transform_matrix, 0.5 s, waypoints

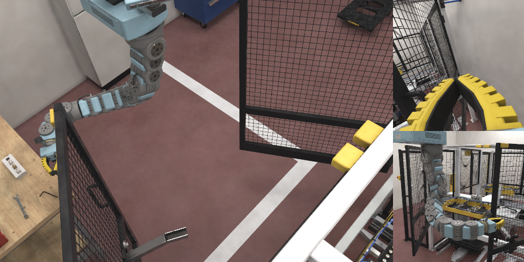R 90 -565 1308, 91 -41 1, -41 -91 -1, 0. Base. Camera 1190 -624 2640, -49 37 -79, 69 72 -9
matrix: -0.010 -0.413 0.911 0.090 -0.002 -0.911 -0.413 -0.565 1.000 -0.005 0.008 1.308; gripper: 0.000
base: 0.000 0.000 0.000

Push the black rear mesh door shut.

matrix: -0.003 -0.087 0.996 0.208 0.002 -0.996 -0.087 -0.526 1.000 0.001 0.003 1.306
